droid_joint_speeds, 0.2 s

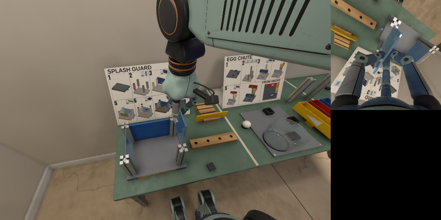R joints -23 -15 104 -7 81 -66, 304 99 280, 2 -4 -100, 2 100 -4, 1, tips 0 -11 147, 5 4 146, -6 4 146. Torso joints 145. Base. Head -12 48. Camera 61 194 574, 65 -14 -74, -21 -98 0

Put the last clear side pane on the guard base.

[0.00, -0.01, 0.07, 0.00, -0.06, 0.01, 0.93, 0.000, 0.000, 0.000, 0.000, 0.000, 0.000, 0.000, 0.000, 0.000, 0.000, 0.000, 0.000, 0.00, 0.00, 0.00]
